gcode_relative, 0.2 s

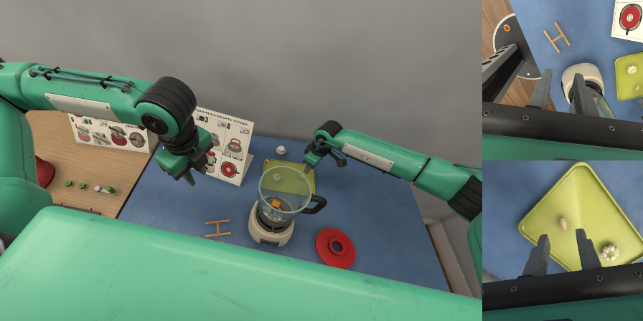R 609 -183 902, 0 0 -100, -84 54 0, 35. L 339 172 1168, 0 -2 -100, 90 -43 1, 28. Base. Head 12 54. Camera 127 15 1568, 57 12 -82, 20 -98 0

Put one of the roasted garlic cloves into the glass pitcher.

T1 G91 G1 X0.4 Y-0.9 Z-26.4 A0.0 B0.2 C-0.1 S35.1
